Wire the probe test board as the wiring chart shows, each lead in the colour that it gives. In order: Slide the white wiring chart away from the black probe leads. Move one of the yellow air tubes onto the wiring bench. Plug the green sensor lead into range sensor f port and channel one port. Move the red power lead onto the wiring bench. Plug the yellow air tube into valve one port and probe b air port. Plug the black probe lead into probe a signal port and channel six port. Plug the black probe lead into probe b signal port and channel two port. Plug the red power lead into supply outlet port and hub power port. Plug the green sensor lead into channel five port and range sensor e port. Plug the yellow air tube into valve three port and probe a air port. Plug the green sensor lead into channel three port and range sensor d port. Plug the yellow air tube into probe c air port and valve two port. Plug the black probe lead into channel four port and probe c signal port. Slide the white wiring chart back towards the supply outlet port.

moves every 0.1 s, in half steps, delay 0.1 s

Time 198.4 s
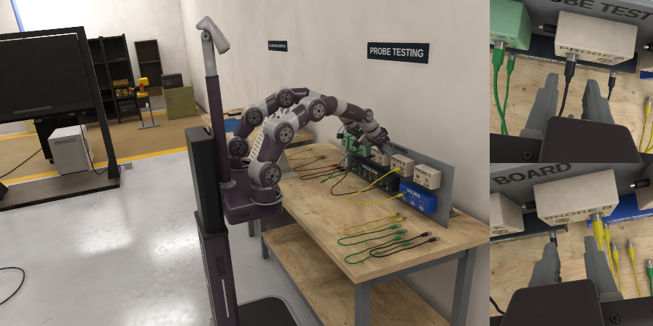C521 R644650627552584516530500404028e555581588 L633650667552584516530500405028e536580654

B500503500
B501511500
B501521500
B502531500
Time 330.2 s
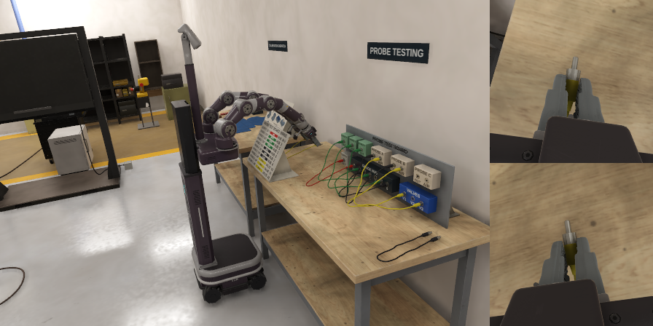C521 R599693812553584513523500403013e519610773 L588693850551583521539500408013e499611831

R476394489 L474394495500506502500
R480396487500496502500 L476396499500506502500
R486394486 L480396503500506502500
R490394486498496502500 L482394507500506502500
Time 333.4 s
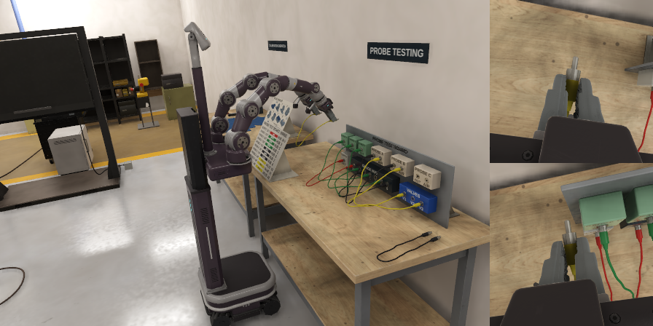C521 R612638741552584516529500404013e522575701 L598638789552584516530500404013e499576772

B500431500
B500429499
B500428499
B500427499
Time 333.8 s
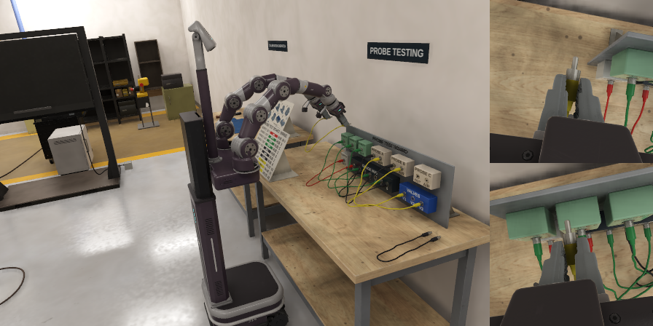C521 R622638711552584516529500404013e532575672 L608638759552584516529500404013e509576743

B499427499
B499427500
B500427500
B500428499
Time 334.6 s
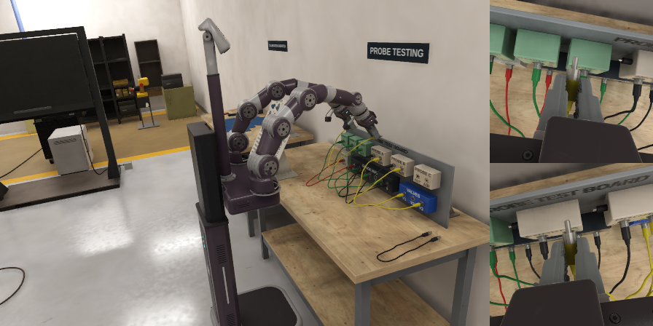C521 R641638648552584516528500404013e551575610 L627638696552584516529500404013e528576681

B500435500
B500438499
B500441499
B500445500
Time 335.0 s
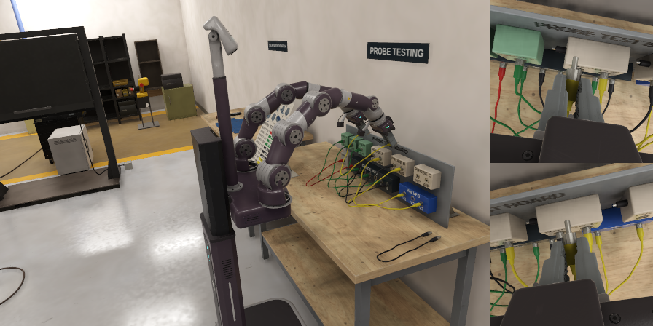C521 R649638621552584516528501404013e559575582 L635638669552584516529500404013e536576653

B500447500
B500451499
B500454499
B500459500
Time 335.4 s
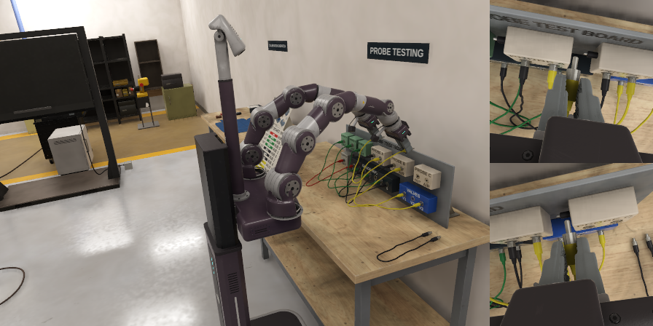C521 R656638598552584516528501404013e566575559 L642638647552584516529500404013e543576631

B500463500
B500469500
B500473500
B500477500
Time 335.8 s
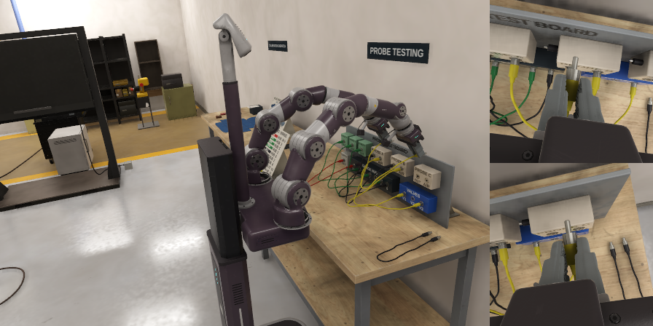C521 R661638583552584516528501404013e571575544 L647638632552584516529501404013e548576615

B500482500
B500487500
B500492500
hold
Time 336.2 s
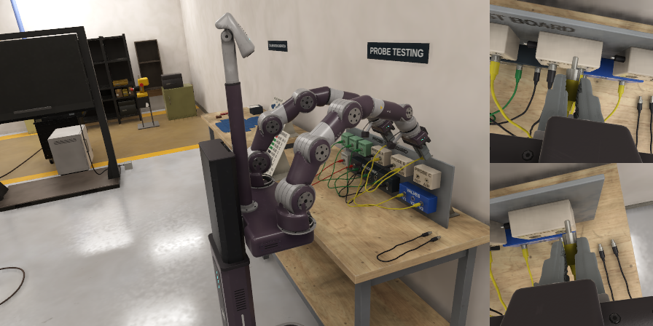C521 R663638576552584516528501404013e573575535 L649638624552584516529501404013e551576607

hold
hold
hold
hold
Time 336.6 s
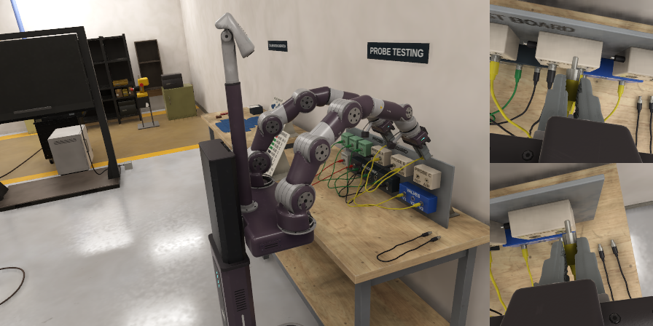C521 R663638577552584515528500404013e574575535 L649638625552584516529500404013e551576606

hold
R501510480 L499510482
R504526460 L502524462
R507536442500498498500 L505538442
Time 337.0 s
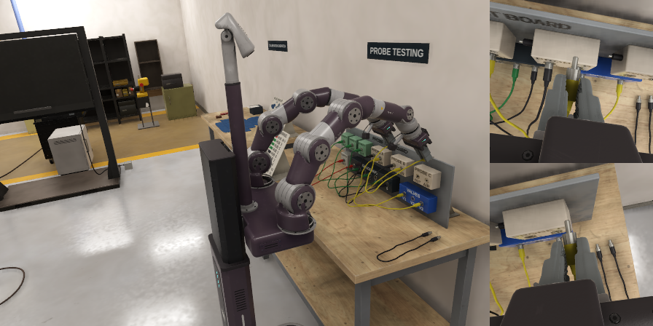C521 R663640574552584515528500404013e574575534 L649640622552584516529500404013e551576605

R509542432 L507548428
R507536440 L507556424500498500500
R502524460 L505564430
R499512480 L504574446
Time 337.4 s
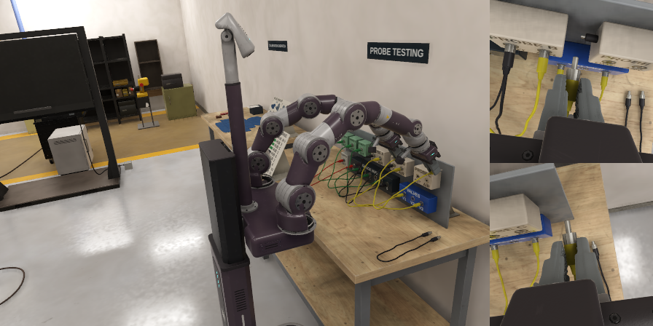C521 R665648561552584516529500404013e575575528 L651651607552584517530501405013e554580599

L502584464
L501588482
L498582492
R498498502500498500500 L496564498
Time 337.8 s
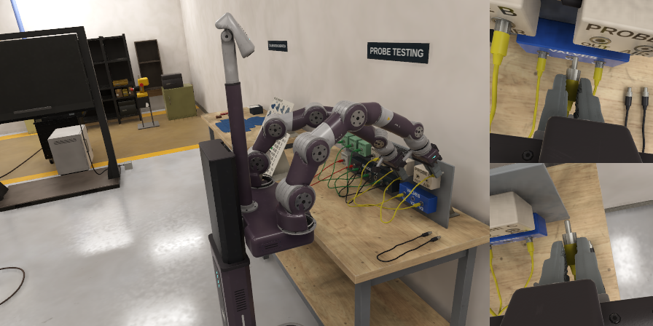C521 R665649560552584516529500404013e575575527 L652670600551584517530501405013e560589595

L498542500
L498520502
hold
hold
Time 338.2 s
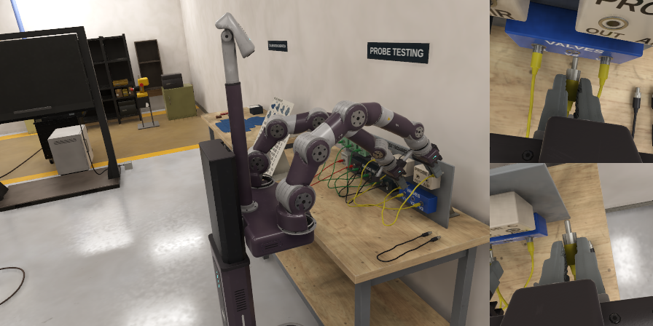C521 R665649560552584516530500405013e575575527 L652678600552584516530500405013e562595594

hold
L500522500
L504550502
R498498500 L508566502
L510570504
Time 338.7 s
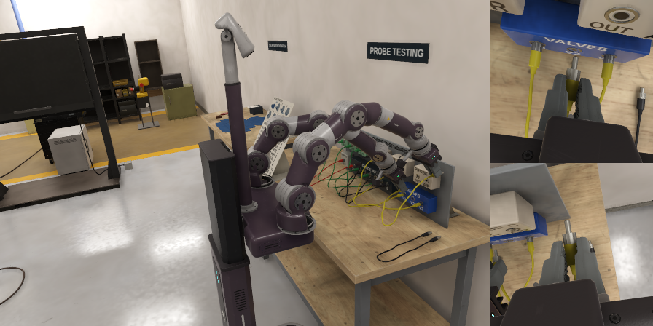C521 R665649560552584516530500405013e575575527 L653684600551584517530501405013e564598594

L512552503
L514528505
L514508505
L516500505
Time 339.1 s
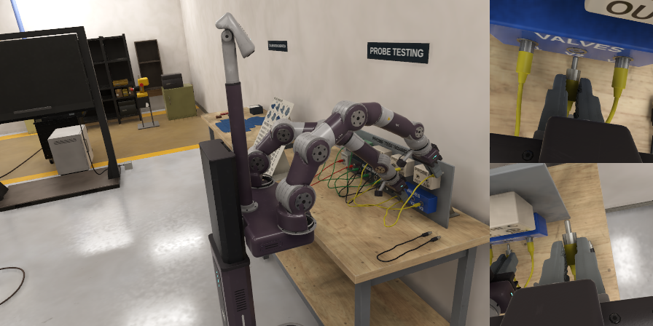C521 R665649560552584516530500405013e575575527 L656696601551584516530500405013e568608594

L516498505
L514498505
L512498505
hold
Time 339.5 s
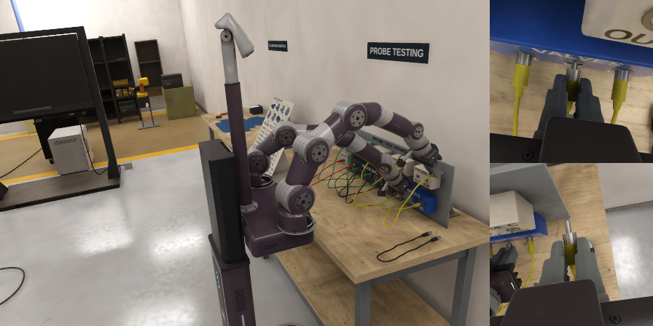C521 R665649560552584516530500405013e575575527 L659696602551584516530500405013e571611595

hold
L512496505
L518496507
L522496507500500496500
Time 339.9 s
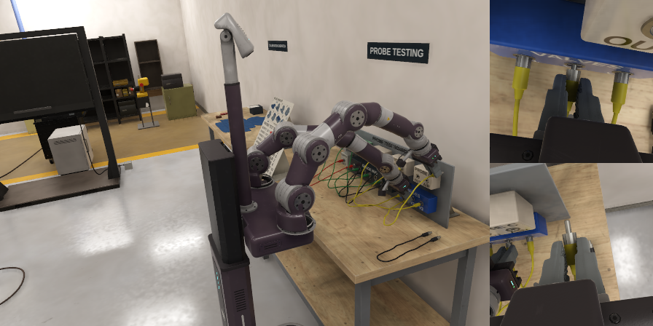C521 R665649560552584516530500405013e575575527 L660696602551585516530501405013e571611595

L526494509
L526494509
L516496505
L508496504
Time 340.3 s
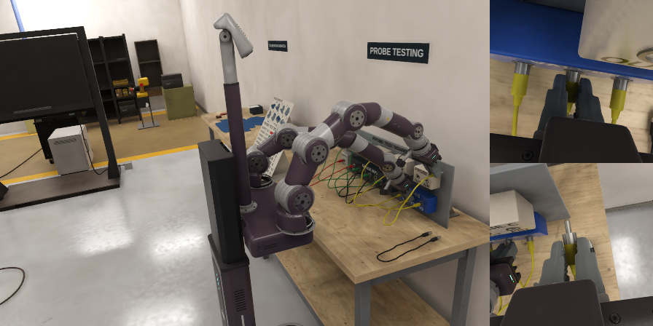C521 R665649560552584516530500405013e575575528 L661696602549585516530500405013e573613595

L500496502
L494498500
L490498498
hold
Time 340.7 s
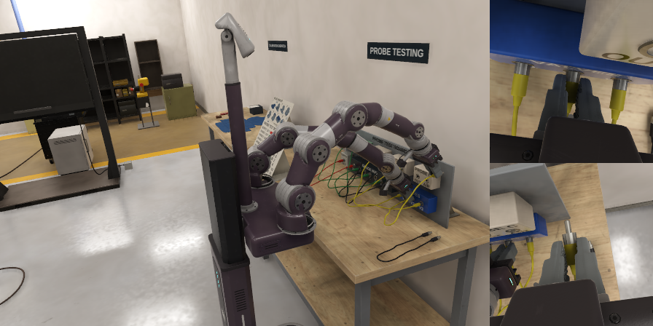C521 R666650560552584516530500405013e576575528 L661696602552584516530500405013e571611595

hold
hold
L496496500500500500500
hold
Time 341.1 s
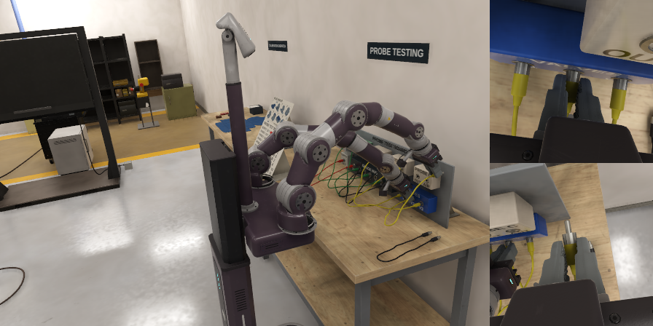C521 R666649560552584516530500405013e575575527 L661696602552584516530500404013e571611595

hold
hold
L496498500
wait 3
L496498500500500500515
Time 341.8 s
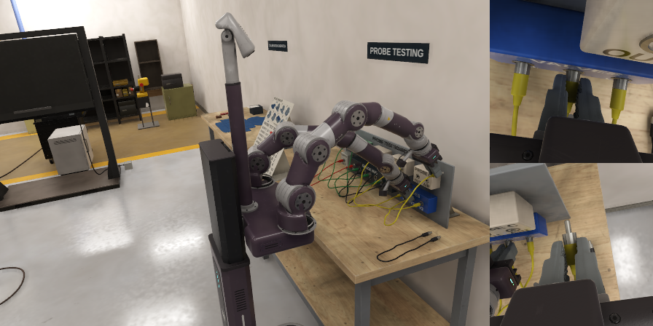C521 R665649560552584516530500405013e575575527 L661696602552584516530500404013e571611595

hold
hold
hold
hold
L490486498
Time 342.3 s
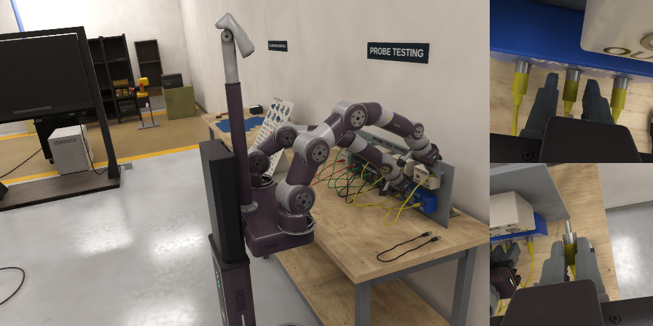C521 R665649560552584516530500405013e575575527 L661696602552584516530500404028e571611595

L476466493
L470442491500500502500
L474426495
L478414497
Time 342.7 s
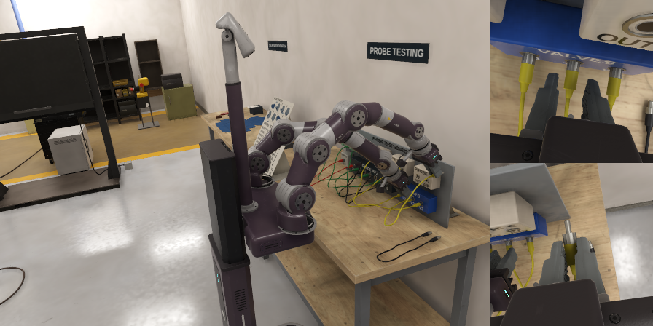C521 R665649560552584516530500405013e575575527 L657689601552584516530500404028e568604595

L480408499
R493498512 L480404503
R485498527 L478406509
R478498545 L475416531
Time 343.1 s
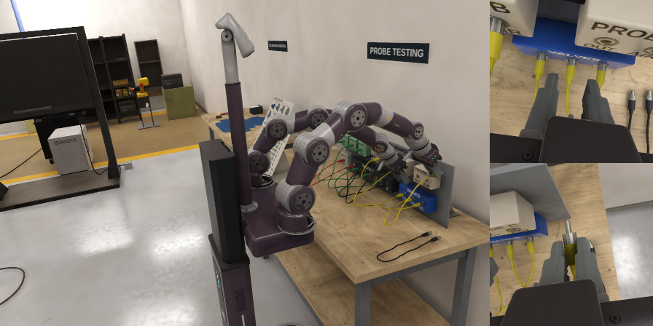C521 R665649561552584516530500405013e575575528 L653670601552584516530500404028e561590595

R473496563 L476430557
R471498569 L477446573
R473498565 L477462577
R478498551 L483472563
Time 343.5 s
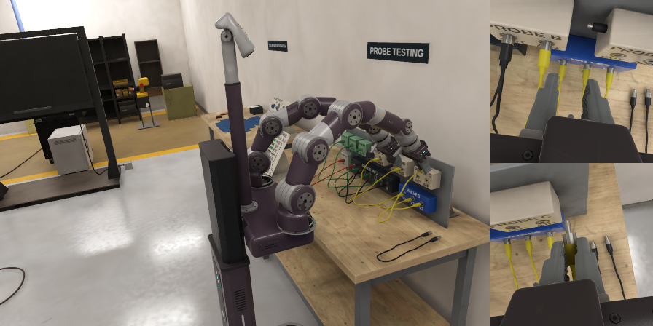C521 R660649573552584516530500405013e573576534 L648655612552584516529500404028e554580600

R483496535 L488480545500498500500
R489498519 L493488524
hold
hold
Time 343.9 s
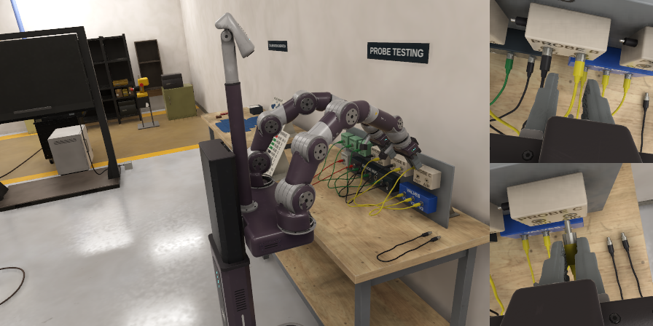C521 R657649582552584516530500405013e572576537 L646650622552584516530500405028e551578605

hold
hold
hold
R498498498 L498500498
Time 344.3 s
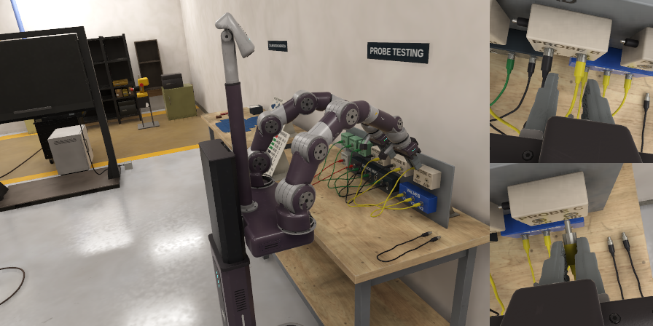C521 R657649582552584516530500405013e572576537 L646650622552584516530500405028e551578605

hold
hold
R502522500
R506550500
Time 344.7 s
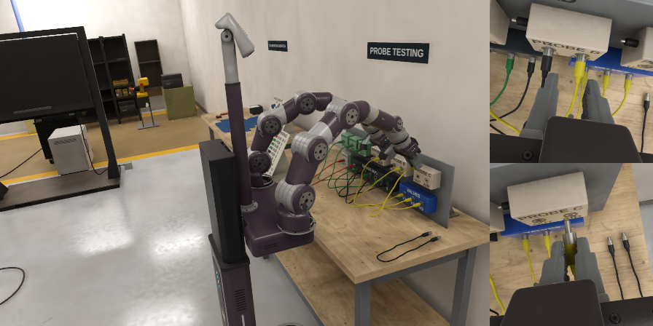C521 R657649581552584516530500405013e572576537 L646651622552584516530500405028e551578605

R508568502
R508574504500502500500
R512554503
R514528503
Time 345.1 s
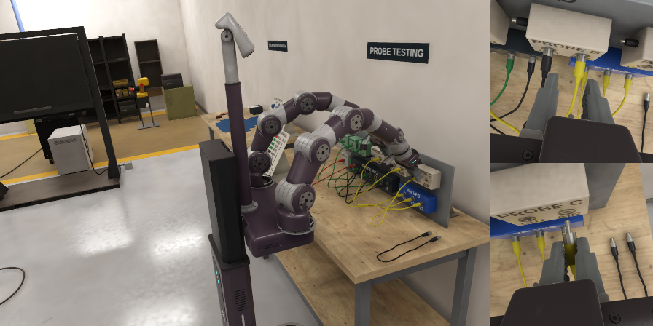C521 R659663582552584516529500404013e577583540 L646651622552584516530500405028e551578605

R514510503
R514502505
R516498505
R516496505
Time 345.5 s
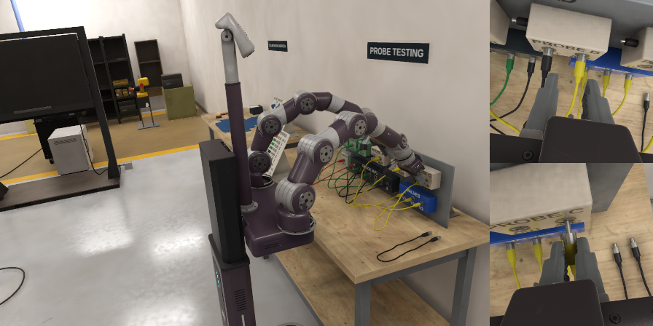C521 R662668583552584516529500404013e580588542 L646651622552584516530500405028e551578605

R514496503
hold
R506496500502500496500
hold
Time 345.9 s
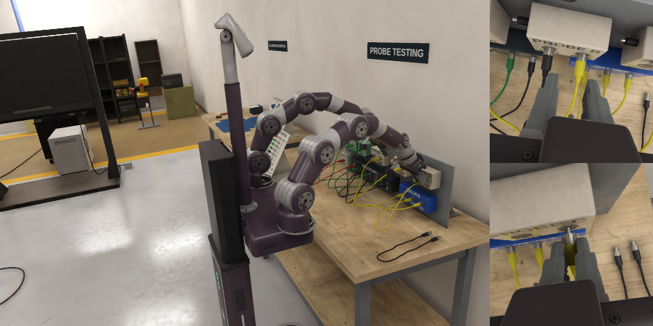C521 R664668584551585515529500404013e582589542 L646650622552584516530500405028e551578605

hold
R512496501
R518496505
R526496507
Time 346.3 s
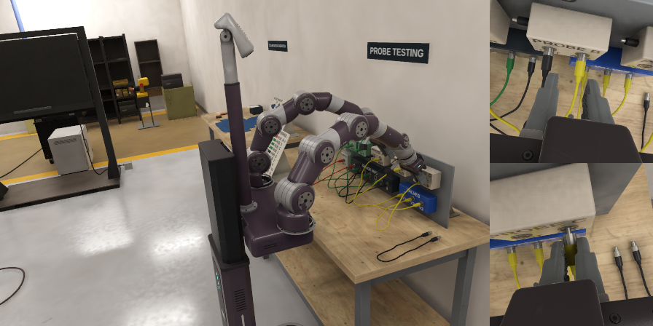C521 R664668584551585515530500404013e582589542 L646650622552584516530500405028e551578605

R528496507
hold
L502500500
R510498502
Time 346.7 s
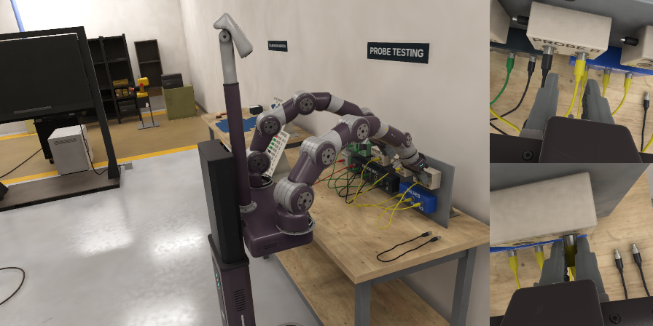C521 R666667584550585516530500405013e583591543 L645650622552584516530500405028e551578605

R502498498
R496498496
R492498496
hold
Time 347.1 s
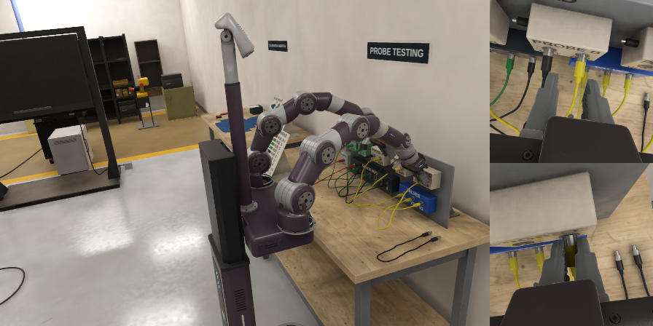C521 R666667584552584516530500405013e582590542 L646651622551584516530500405028e551578605

hold
hold
hold
R500498498
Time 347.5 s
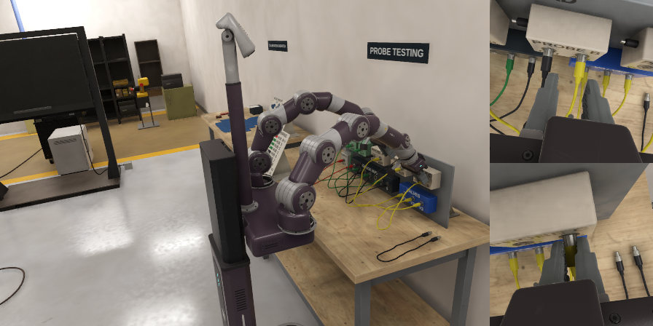C521 R666667584552584516530500404013e582589542 L646651622552584516530500405028e551577605

R506496500
R512496501
R518496503
R518496503
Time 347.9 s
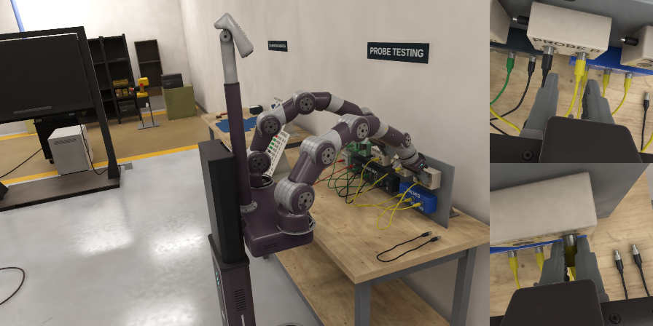C521 R666667584551585516530500404013e583591543 L645650622552584516530500405028e551578605

hold
R512498501
R506498500
R502498498
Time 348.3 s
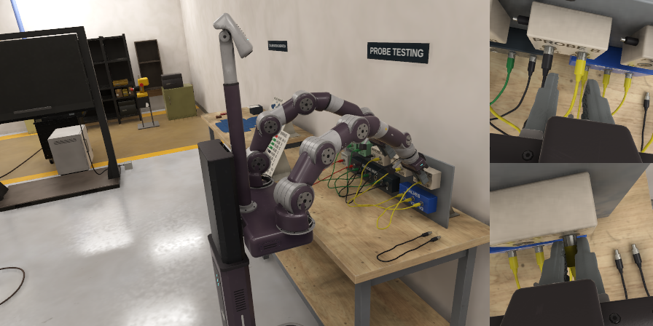C521 R666667584551585516530500404013e583591543 L645650622552584516530500405028e551578605

R500498498
R500498498
hold
R500498498
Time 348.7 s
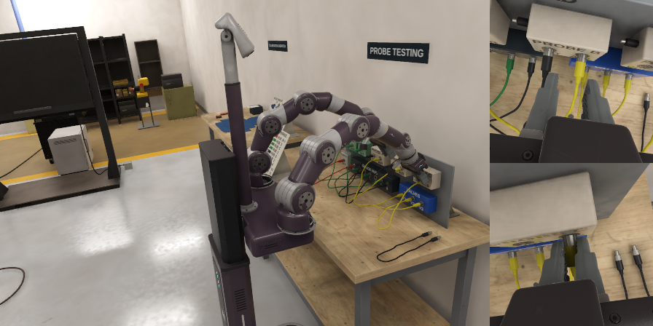C521 R666667584552584516530500405013e582590542 L646650622552584516530500405028e551578605

hold
R500498498500500498515
hold
hold
hold
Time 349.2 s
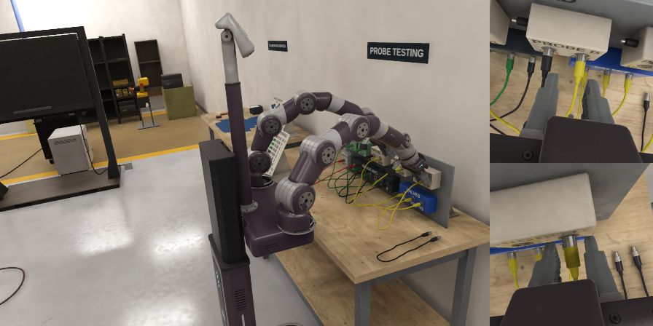C521 R666667584552584516530500405028e582590542 L646651622552584516530500405028e551578605

R494494498
R486480497
R478462493
R472440491
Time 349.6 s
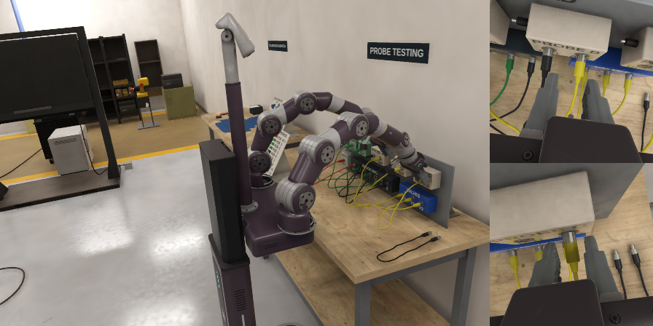C521 R665665584552584516530500405028e581588542 L646651622552584516530500405028e551578605

R470430493
R476440495
R484458497
R492478498
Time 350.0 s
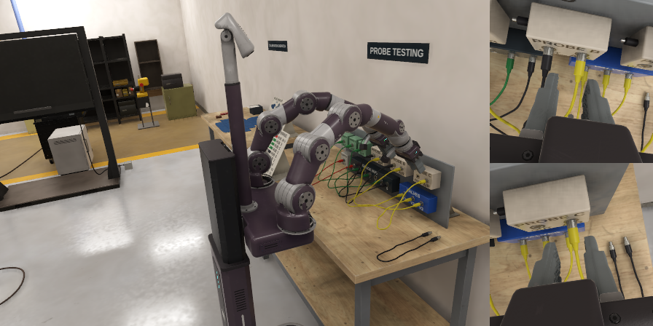C521 R659652582553583516530500405028e574580539 L646650622552584516530500405028e551578605

R496492498
hold
hold
B500499500
B499493500
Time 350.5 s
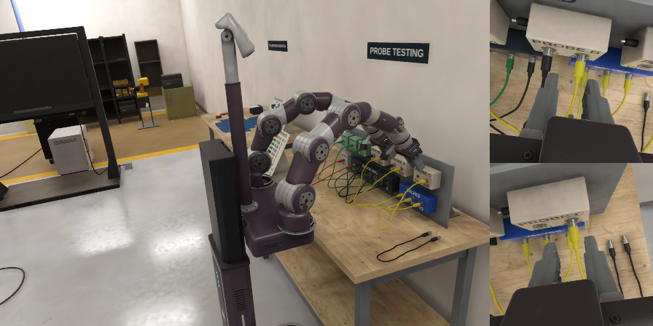C521 R659650582552584516530500404028e573578538 L646650622552584516530500405028e551578605

B498480500
B497466501
B496455501
B495447501
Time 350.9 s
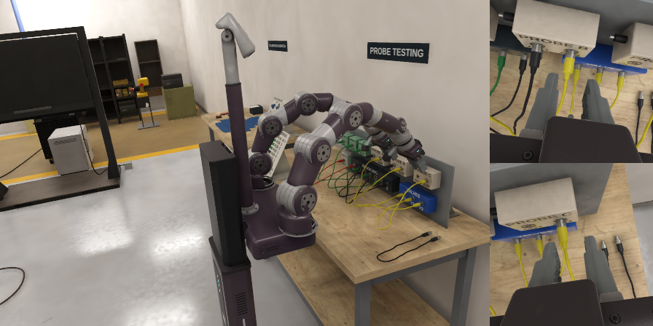C521 R660650576553584515530499405028e575578530 L647651616552584516530499405028e553578597

B495443501
B495442501
B495445501
B495451501
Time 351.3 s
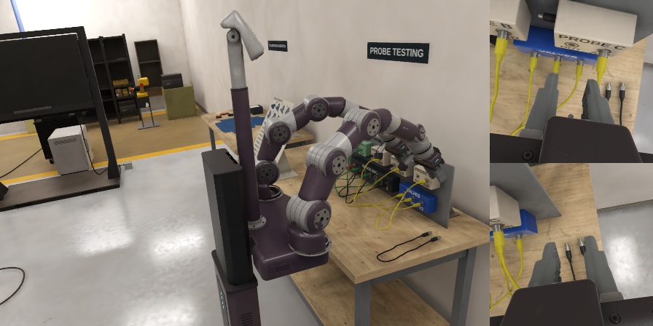C521 R665650550552584516530500405028e580578506 L652650590551584517531500405028e558578573

B496461500
B497474500
B499488500
hold
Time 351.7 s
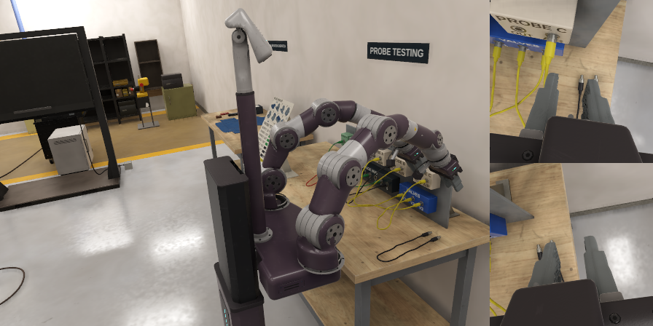C521 R669650532552584517530500405028e584578489 L656650572551584517531501405028e561578556

hold
hold
hold
hold
